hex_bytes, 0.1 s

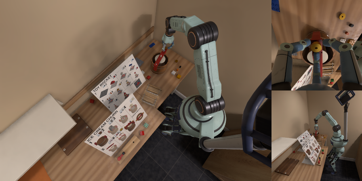R 218 895 752, 0 100 0, 45 0 -89, 35, tips 0 -26 147, 22 13 147, -23 12 147. Base. Camera 1861, -4 93 37, 100 4 0

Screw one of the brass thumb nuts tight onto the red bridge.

7FA8017DA80080072FC00800800800800800800800800800800800800
